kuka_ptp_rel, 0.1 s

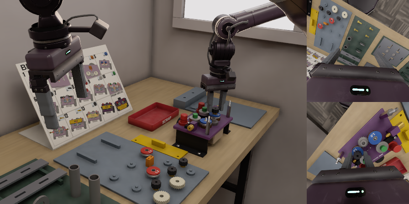R joints 95 58 -115 96 -69 0 165, 473 -327 109, 0 0 -100, 62 79 0, 34. L joints 132 43 -136 90 -71 37 152, 523 286 304, -4 -14 -99, -36 93 -11, 110. Torso joints 847. Base. Camera 85 652 541, 51 -77 -38, -82 -57 3

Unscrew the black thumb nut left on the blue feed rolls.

R: PTP_REL {A1 -0.02, A2 -0.01, A3 -0.06, A4 -0.03, A5 0.07, A6 0.01, A7 -0.71}
R: GRIP(20.4)
